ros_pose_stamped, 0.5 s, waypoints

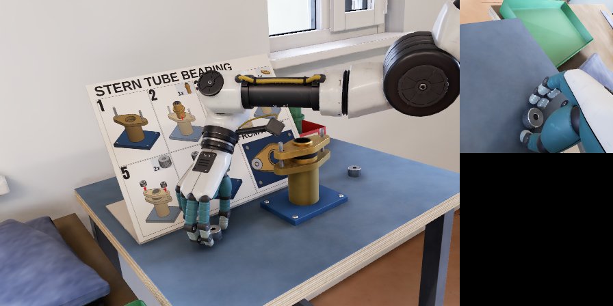R 524 -244 16, 0 0 -100, 34 94 0, 40, tips 15 19 124, 23 75 125, 6 75 125, -10 40 66, -21 39 60. Base. Camera 340 350 383, 22 -91 -34, -98 -20 -9
pose: {position: {x: 0.5238, y: -0.2436, z: 0.0159}, orientation: {x: -0.174, y: -0.985, z: -0.002, w: 0.002}}
gripper: {position: 0.0403}
thumb: {thumb_x: 0.0153, thumb_y: 0.0193, thumb_z: 0.1242}
index: {index_x: 0.0234, index_y: 0.0746, index_z: 0.1255}
middle: {middle_x: 0.0064, middle_y: 0.0746, middle_z: 0.1251}
ring: {ring_x: -0.0097, ring_y: 0.0403, ring_z: 0.0662}
little: {little_x: -0.0213, little_y: 0.0391, little_z: 0.0600}
base: {forward: 0.0000, left: 0.0000, turn_left: 0.000}

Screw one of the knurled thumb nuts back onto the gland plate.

pose: {position: {x: 0.5244, y: -0.2440, z: 0.0165}, orientation: {x: -0.174, y: -0.985, z: -0.001, w: 0.001}}
gripper: {position: 0.0271}
thumb: {thumb_x: 0.0154, thumb_y: 0.0260, thumb_z: 0.1242}
index: {index_x: 0.0234, index_y: 0.0671, index_z: 0.1255}
middle: {middle_x: 0.0064, middle_y: 0.0671, middle_z: 0.1251}
ring: {ring_x: -0.0098, ring_y: 0.0403, ring_z: 0.0656}
little: {little_x: -0.0207, little_y: 0.0392, little_z: 0.0595}
